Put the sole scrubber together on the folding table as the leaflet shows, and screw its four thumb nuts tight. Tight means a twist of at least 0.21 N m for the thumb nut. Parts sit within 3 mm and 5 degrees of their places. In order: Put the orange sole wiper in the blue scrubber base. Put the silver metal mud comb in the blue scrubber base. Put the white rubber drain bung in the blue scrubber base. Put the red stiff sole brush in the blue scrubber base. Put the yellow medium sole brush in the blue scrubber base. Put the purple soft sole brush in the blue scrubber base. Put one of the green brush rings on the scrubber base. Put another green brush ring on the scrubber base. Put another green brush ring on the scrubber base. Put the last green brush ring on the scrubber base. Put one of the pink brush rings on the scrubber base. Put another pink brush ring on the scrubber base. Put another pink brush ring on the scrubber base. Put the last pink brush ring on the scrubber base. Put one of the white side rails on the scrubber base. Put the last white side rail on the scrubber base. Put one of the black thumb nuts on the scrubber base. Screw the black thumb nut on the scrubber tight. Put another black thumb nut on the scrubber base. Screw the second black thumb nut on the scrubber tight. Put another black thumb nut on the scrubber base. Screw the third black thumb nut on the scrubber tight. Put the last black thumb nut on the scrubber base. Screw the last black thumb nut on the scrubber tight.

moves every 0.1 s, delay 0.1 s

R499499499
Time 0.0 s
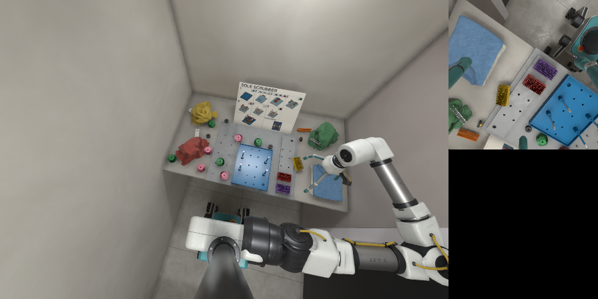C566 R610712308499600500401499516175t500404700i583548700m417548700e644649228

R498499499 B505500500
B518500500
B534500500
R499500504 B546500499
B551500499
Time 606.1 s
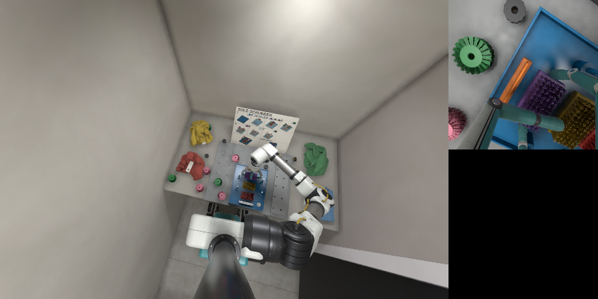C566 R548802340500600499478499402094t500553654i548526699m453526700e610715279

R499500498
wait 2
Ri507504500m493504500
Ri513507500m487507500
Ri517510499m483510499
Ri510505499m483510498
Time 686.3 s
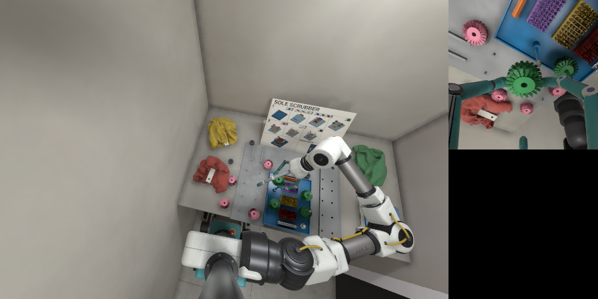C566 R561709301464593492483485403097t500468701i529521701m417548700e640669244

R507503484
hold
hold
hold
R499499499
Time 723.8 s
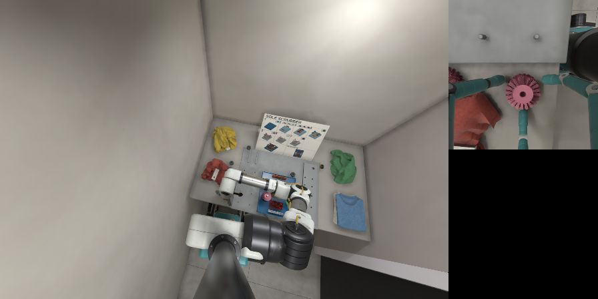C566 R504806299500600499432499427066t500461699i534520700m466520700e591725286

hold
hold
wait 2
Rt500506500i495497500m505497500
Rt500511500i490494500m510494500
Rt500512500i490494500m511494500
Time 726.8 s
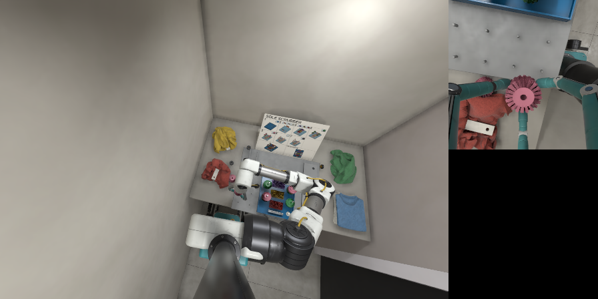C566 R525774302499600500446499416046t500472698i525515699m473515699e610708289

R548480501500485499500
R553489498500483499500e547459465
R555493496500482499500
R556495494499482500500i467484488m535479486
R556496493499482500500
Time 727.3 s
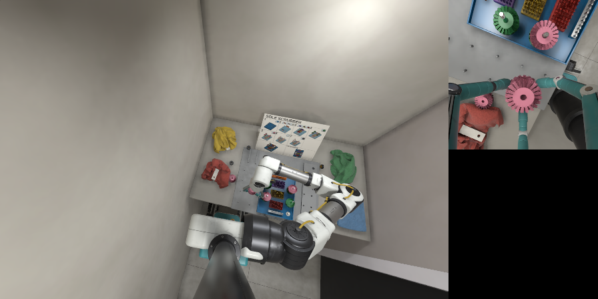C566 R548768302500600499469499405046t500472698i525515699m473515699e630689275

R556497494500482500500
R557497494500482499500
R556498492500481500500
R556499488500480500500
R553500484500479500500
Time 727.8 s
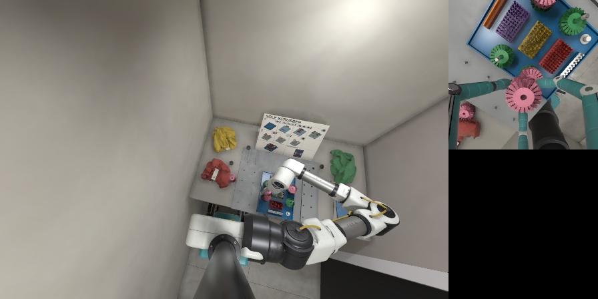C566 R570767300500600499494499400046t500472698i525515699m473515699e641673254

R552501482499479500500
R550501481499479500500
R550501481499480500500
R547503481499483500500
R541506483500487500500
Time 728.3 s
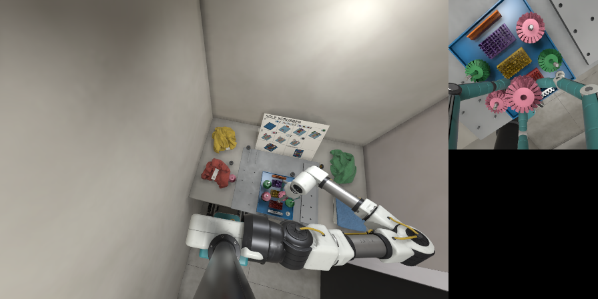C566 R591768293500600498522498403046t500472698i525515699m473515699e644659234

R534509485
R528509489500496499500
R522507491
R516505493
hold
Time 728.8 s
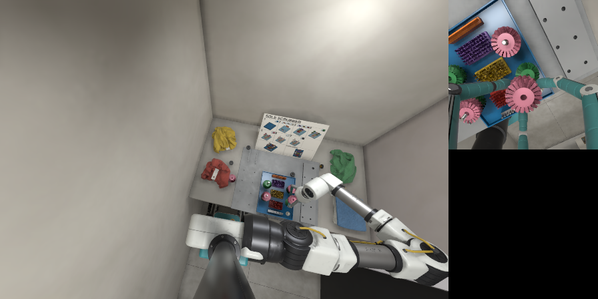C566 R603772289501600497529497404046t500472698i525515699m473515699e644653227

hold
hold
R499499499
Ri466485487
hold
hold
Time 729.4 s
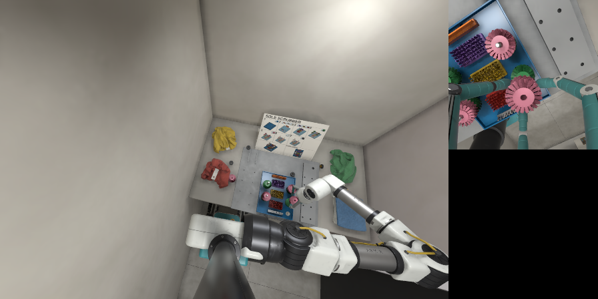C566 R604772288501600497529497404046t500472698i524515699m472515699e644652226

R499501499i467484488m536480486
R499502500
R500505500
R500506500
R499507499
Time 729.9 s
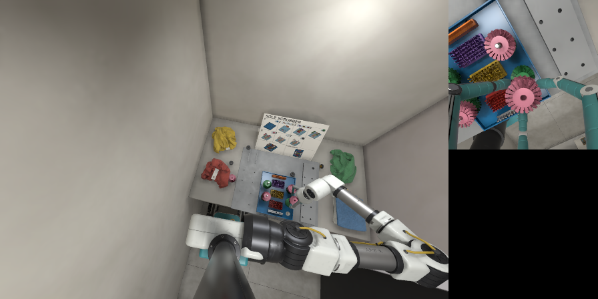C566 R604774288501600497529497404046t500472698i524515699m472515699e644653227

R499507499
R498507499t499523494
R498505499
Rt499523494i468484488m537481486
hold
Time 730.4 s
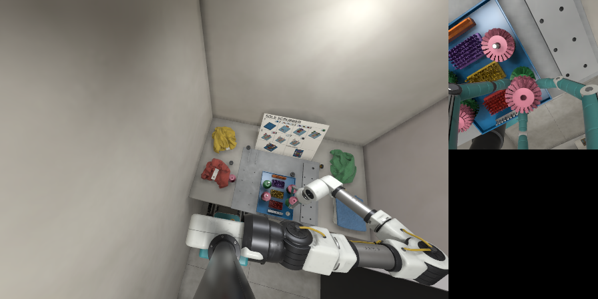C566 R604777288501600497529497404046t500472698i524515699m473515699e644654228

R498499500
hold
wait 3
R499502499
R499507499
R499512499
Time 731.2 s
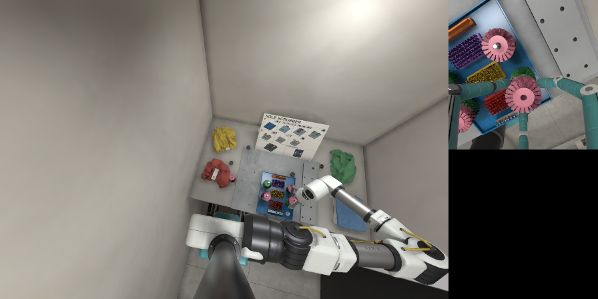C566 R604777288501600497529497404046t500472698i525515699m473516699e644655229

R499515499
R499517499
R499517499
R498515499
R499512499
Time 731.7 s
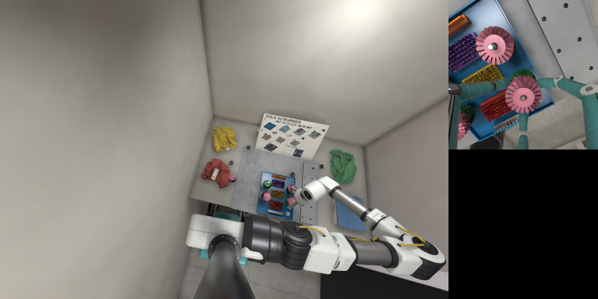C566 R604784288501600497529497404046t500472698i525515699m473516699e644658231

R499509499
R498506499t499522494i468485488m537480485
hold
hold
hold
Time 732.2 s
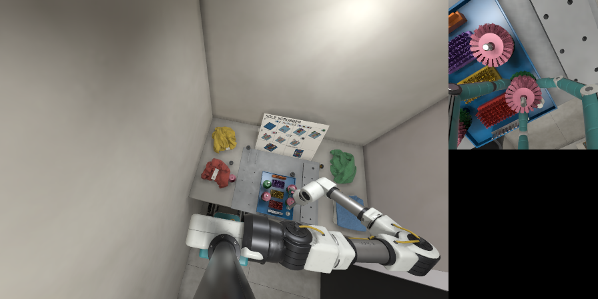C566 R604787288501600497529497404046t500472698i525515699m473516699e644660232

R499499499
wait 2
Rt499511497i484493495m519489494
Rt500500501i500500501m500500501
Rt500499500i501500500m499500500
Rt500498500i501501500m499501500
Rt500498499i501501499m499501499
Rt500498500i502501500m499501500
Rt500493500i506503500m494503500
Rt500493501i506503501m495502500
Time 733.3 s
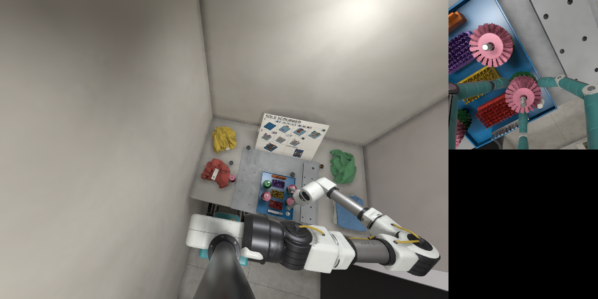C566 R604787288501600497529497404053t500468698i528517699m470518699e644660232

Rt500494501
Ri503501500
hold
Ri501500500
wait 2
R498491499
R498482499
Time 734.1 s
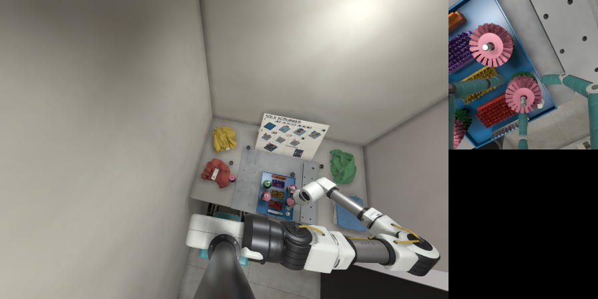C566 R604787288501600497529497404066t500461699i534520699m465520699e644660232

R498469499
R496461500
R486460506501500500500
R473465513
R459475519501500501500
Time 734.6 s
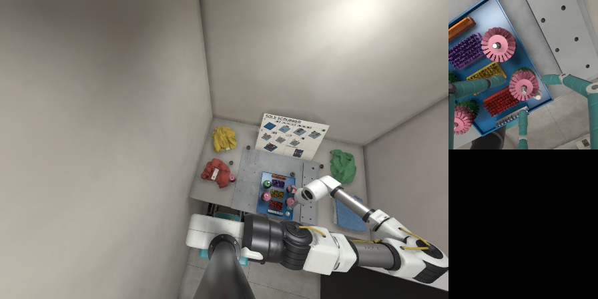C566 R602775290501600498529498404066t500461699i534520699m465520699e644655229

R451485524501500500500
R447493526501500500500e499530542
R446499526
R445501526
R445503525
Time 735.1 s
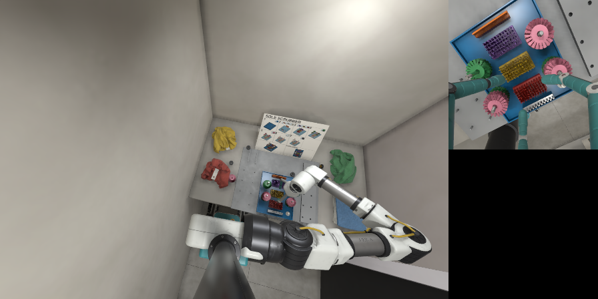C566 R583771299500600499529499404066t500461699i534520699m465520699e643668246

R445503525
R446503525
R446502526
R446502526e474528553
R446502526
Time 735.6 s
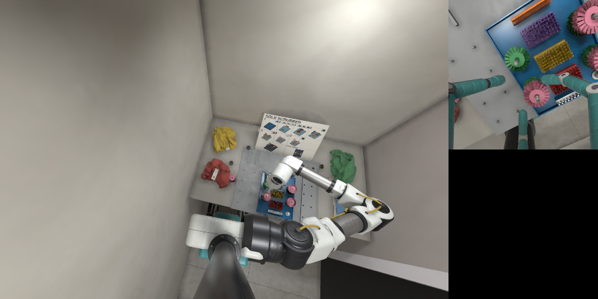C566 R564772309501600499529499404066t500461699i534520699m465520699e637680264

R445502525
R445502525
R445503524
R446503524
R446506524
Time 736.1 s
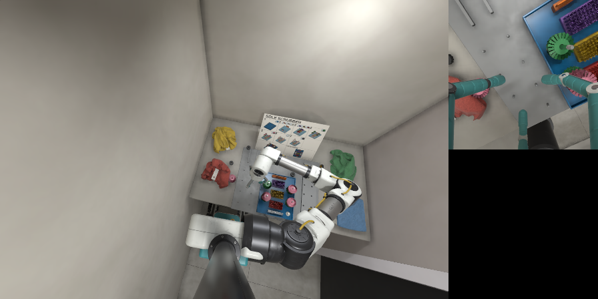C566 R541774320501600499529499404066t500461699i534520699m465520699e619693289

R450516521
R455528518
R462534513
R468535510
R474531507
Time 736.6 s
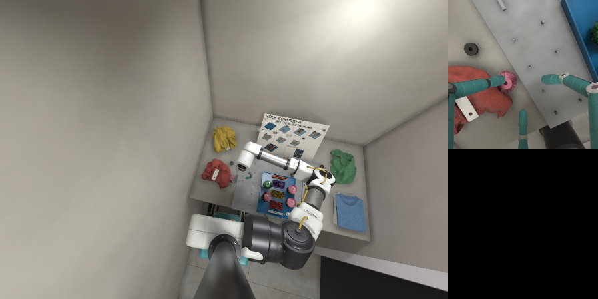C566 R523783328501600499529498404066t500461699i534520699m465520699e604702300

R479527505
R484521503
R488515502
R492509501
hold
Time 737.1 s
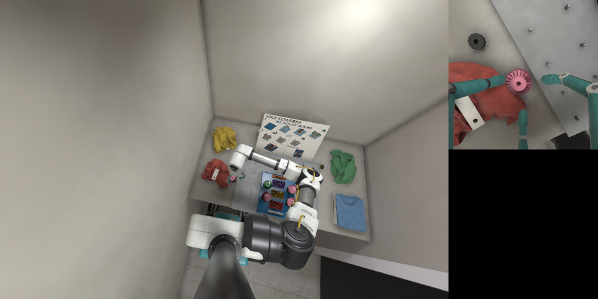C566 R516792330501600499529499404066t500461699i534520699m465520699e598707301

hold
hold
hold
R499503500t500502500i497499500m503499500
R499508500t500509499i488493498m512493498
R498513500t500502500i497498500m503498500
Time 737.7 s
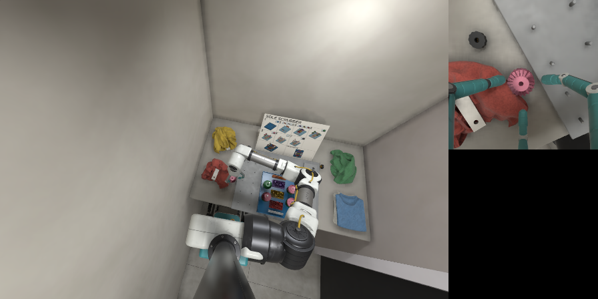C566 R516794330501600499529499404059t500464699i531518699m469518699e597708301

R498517500i501501500m499501500
R497519500
R497520500
R497518500
R498516500
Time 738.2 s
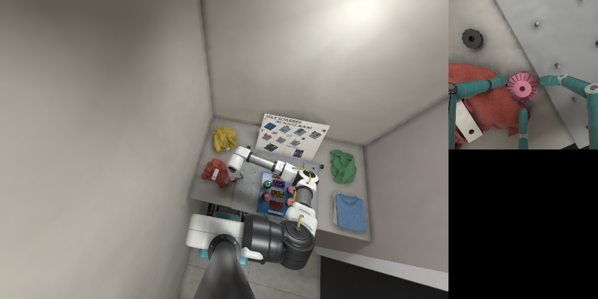C566 R515801331501600499529499404060t500463699i531519699m468518699e595710300

R499512500
R499509500
R499505499
hold
hold
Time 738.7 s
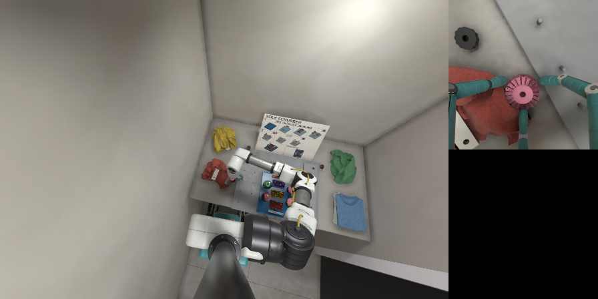C566 R515806331501600499529499404061t500463699i532519699m468518699e594712299

hold
Rt500505500i496497500m504497500
Rt500510500i491495500m509495500
Rt500509498i488493498m512493498
Rt500520495i475485493m525486493
Rt500529491i464479486m536479486
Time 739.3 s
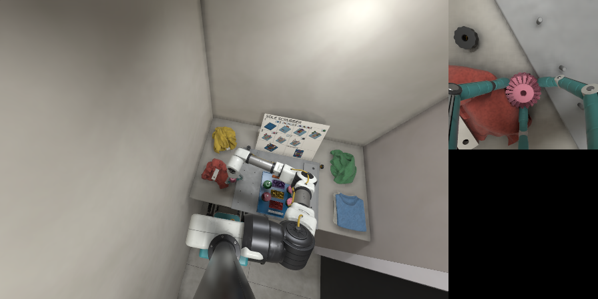C566 R515806331501600499529499404048t500470699i526516699m474516699e594712299

hold
hold
R500493499
R501487499
R504479498
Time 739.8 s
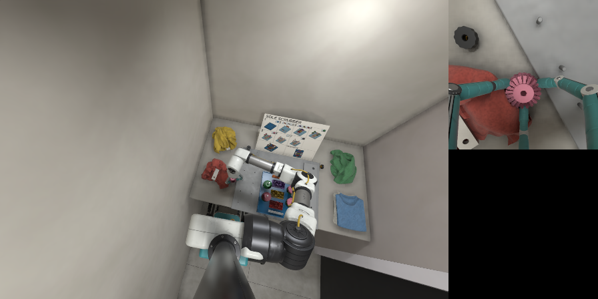C566 R515805331501600499529499404046t500471698i525516699m475516699e594712299

R507473497
R512469496e519483501
R516467495
R518468495
R519469496
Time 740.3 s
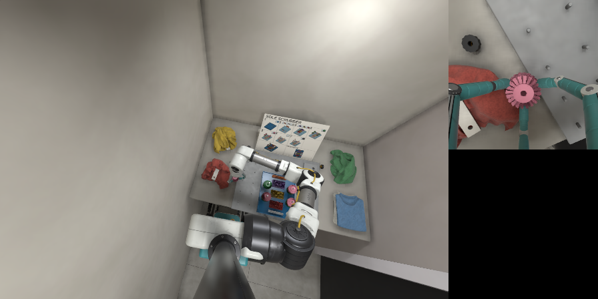C566 R520793330500600500529500404046t500471698i525516699m475516699e601705299

R517473496
R514477496
R509485497
hold
hold
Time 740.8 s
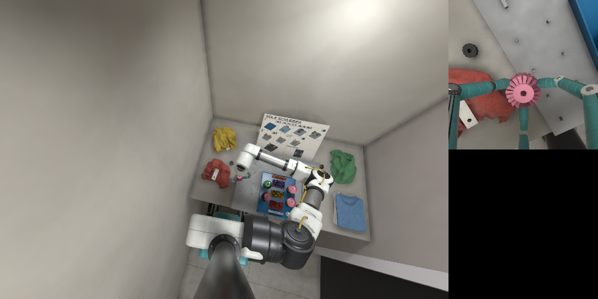C566 R525785329500600500529499404046t500471698i525516699m475516699e607701298

hold
hold
R505494497
R512489496
R522482494
R529478492
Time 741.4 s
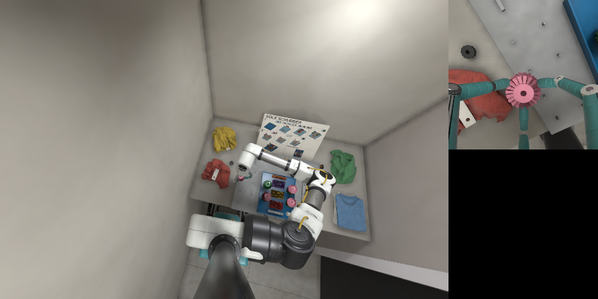C566 R529782328501600499529499404046t500471698i525516699m475516699e610699296

R536473490499500500500
R541471488
R544469487
R547470487
R549476486
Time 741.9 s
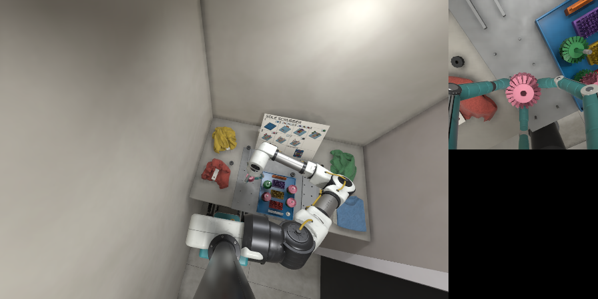C566 R544772324500600499529499404046t500471698i525516699m475516699e621692289

R550485485499500499500
R547494484
R543499485
R536503488
R530505492
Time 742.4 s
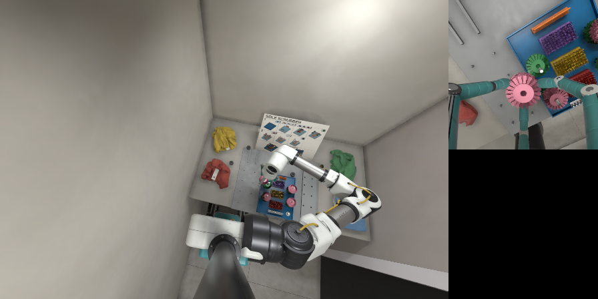C566 R562768318501600498529498404046t500471698i525516699m475516699e634682273

R523506495
R516506497
R509504498
hold
hold
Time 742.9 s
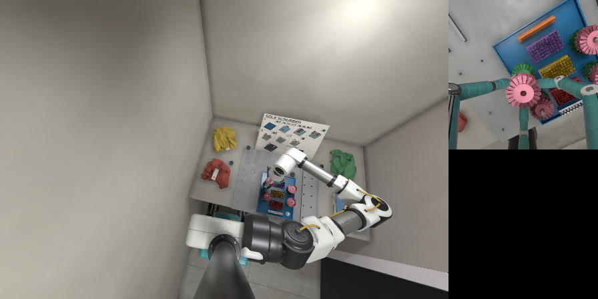C566 R571771317501600498529498404046t500471698i525516699m475516699e637678265

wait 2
R499499500
R499500500
R499503500
R499505499
R499506499
R499506500
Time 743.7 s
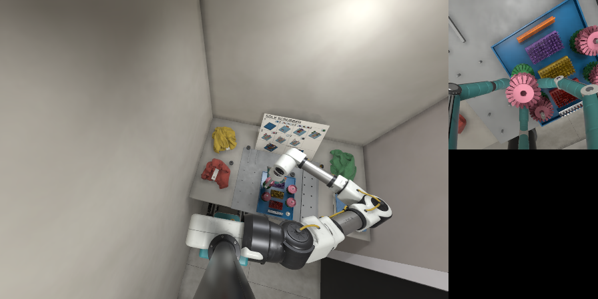C566 R571772317501600498529498404046t500471698i525516699m475516699e637679265

R499506500
R499506500
hold
hold
hold
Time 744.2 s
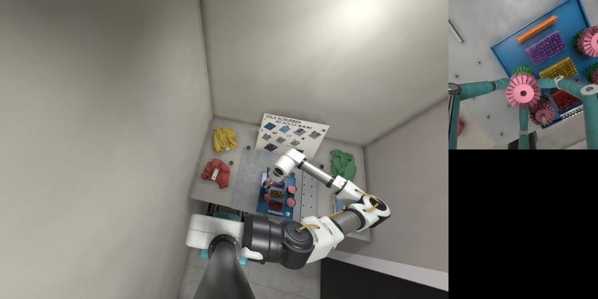C566 R571775317501600498529498404046t500471698i525516699m475516699e637680265

hold
R499502499
R499506499
R499512499e500500499
R500516499i467478487
R500517499
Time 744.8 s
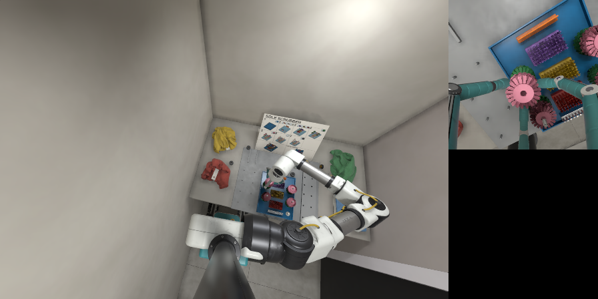C566 R571778317501600498529498404046t500471698i525516699m475516699e637681265

R499517499
R499515499
R499513499
R499509499
R499506499
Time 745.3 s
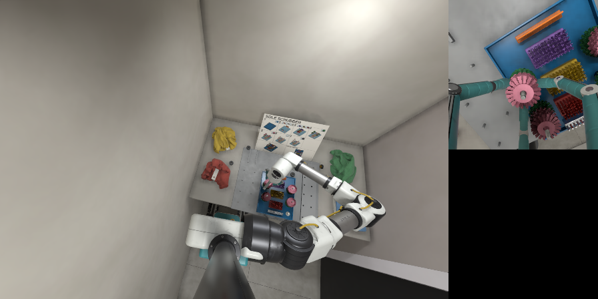C566 R571785317501600498529498404046t500471698i525516699m475516699e636683266

hold
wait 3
R499499499t500514497i483488495m518489495
Rt500499500i500500501m500500501
Ri501500500m499500500
Rt500499500i501501500m499501500
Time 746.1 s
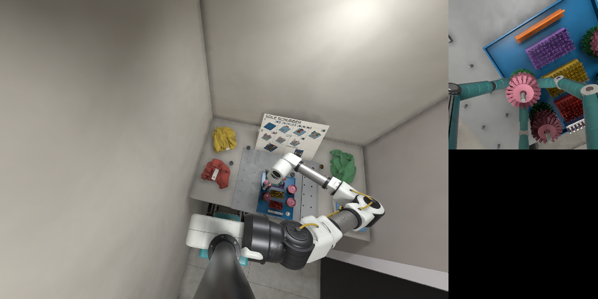C566 R571786317501600498529498404049t500469699i527517700m473516700e636684266

Rt500499500i501501499m499501499
Rt500498500i502501500m498501500
Rt500492500i506503500m494503500
hold
Rt500495501i505502500
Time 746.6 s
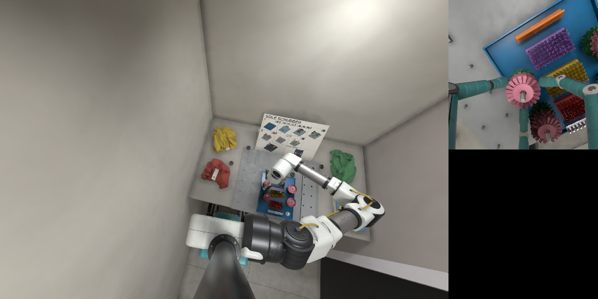C566 R571786317501600498529498404056t500466699i529518699m470518699e636684266

hold
Rm499500500
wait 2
R498490499
R497481499
R495468500500501500500
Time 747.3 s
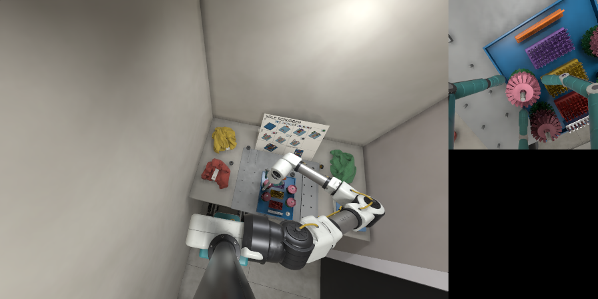C566 R571785317501600498529498404066t500460700i534520699m466520699e636683266

R490462501500502500500
R476465503501506500500
R460475505501511500500
R449488507500516502500
R446497509499519504500e479521533
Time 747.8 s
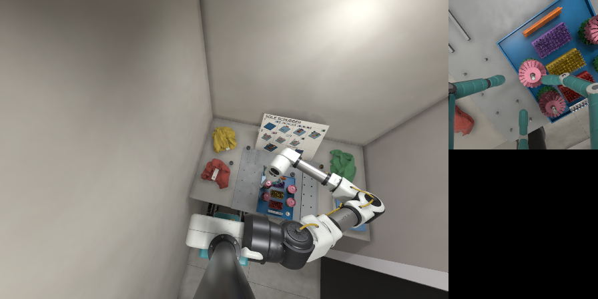C566 R563773318501600499522499402066t500460700i534520699m466520699e635682269

R449506508498520506500
R453512507498521507500
R456515507498521508500
R457517508498521509500
R457517508498521509500
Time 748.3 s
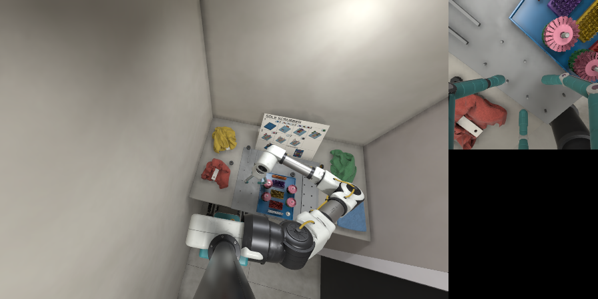C566 R542776321490599497491496401066t500460700i534520699m466520699e625693281

R456516508498521509500
R456516508498521509500
R457515507498521509500
R460514506498519509500
R465513505498518508500
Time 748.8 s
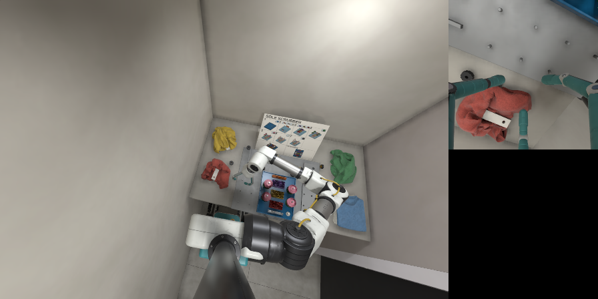C566 R524783324477597498463490408066t500460700i534520699m466520699e617703284

R470511505499515507500
R475509503499513505500
R480506502499510504500
R486504501500507503500
R491502501500504502500
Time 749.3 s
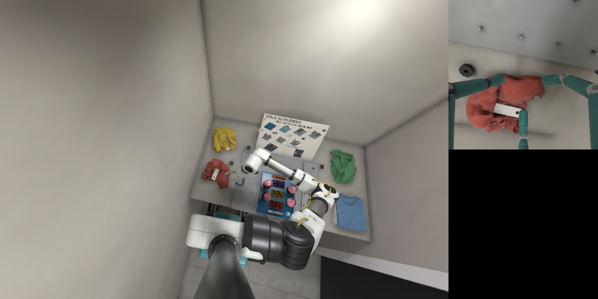C566 R514787326470595501448485416066t500460700i534520699m466520699e612709283

hold
hold
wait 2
R497499499501497500500t500506500i496497500m504497500e502496501
R495499499503493500500t500511500i491494500m509494500
R492499500505488499500t500512500i490494500m510494500
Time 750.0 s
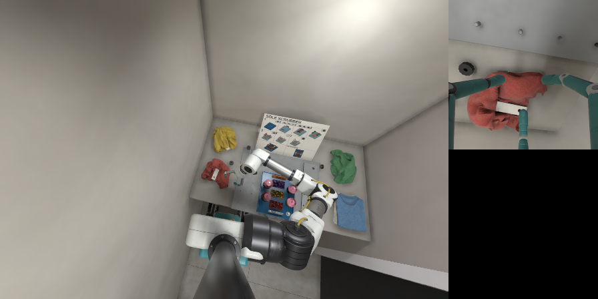C566 R513787326469595502448485416064t500462700i534520699m467519699e612710283

R490499501507484499500t500512500i490494500m510494500
R488498501508481499500t500505500i491495500m509495500
R487498501509479499500t500505500i496498500m504498500
R485497501509477499500t500504500i496498500m504498500
R484498500509477499500t500508498i493496498m507496498
